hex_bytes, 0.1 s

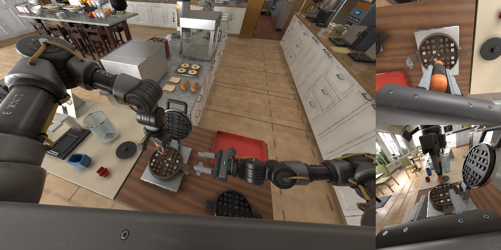R 48 514 214, -91 28 30, 31 0 95, 54. L -124 516 282, 0 100 -2, -80 1 61, 29. Base. Camera 1611, 0 78 63, 100 0 0

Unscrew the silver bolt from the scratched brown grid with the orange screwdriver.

80080080080080080082B8007FE7CD7FF7FF830FFF800800800
